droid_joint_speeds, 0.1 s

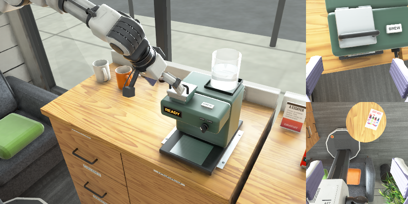R joints 151 0 40 0 -111 0, 565 -248 648, 0 0 -100, 0 -100 0, 96. L joints 121 10 55 -40 -56 93, 743 456 289, 18 49 -85, 98 -17 11, 96. Torso joints 801. Camera 1096 -90 710, -49 65 -59, 82 56 -6

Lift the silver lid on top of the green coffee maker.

[0.01, 0.00, 0.02, 0.00, 0.01, 0.00, 0.00, -0.04, 0.00, -0.07, -0.02, -0.07, 0.14, 0.00, 0.000]
